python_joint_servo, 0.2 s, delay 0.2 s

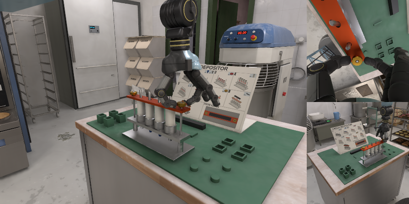R joints -5 50 -2 130 17 -2 25, 524 13 1088, 4 -4 -100, 78 -63 6, 34, tips 0 -30 157, 30 108 170, 0 27 160, -30 108 170. Torso joints 894. Camera -15 -260 1277, 78 56 -28, 58 -82 -2
arm.servo_j([-0.085, 0.866, -0.036, 2.275, 0.302, -0.042, 0.440])
arm.gripper.move(0.034)
arm.move_thumb(0.000, -0.030, 0.157)
arm.move_index(0.030, 0.108, 0.170)
arm.move_middle(0.000, 0.027, 0.160)
arm.move_ring(-0.030, 0.108, 0.170)
torso.move(0.894)

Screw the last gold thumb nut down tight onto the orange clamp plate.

arm.servo_j([-0.032, 0.863, -0.005, 2.282, -0.172, -0.058, -0.021])
arm.gripper.move(0.036)
arm.move_thumb(0.000, -0.029, 0.158)
arm.move_index(0.030, 0.124, 0.157)
arm.move_middle(0.000, 0.028, 0.160)
arm.move_ring(-0.030, 0.124, 0.157)
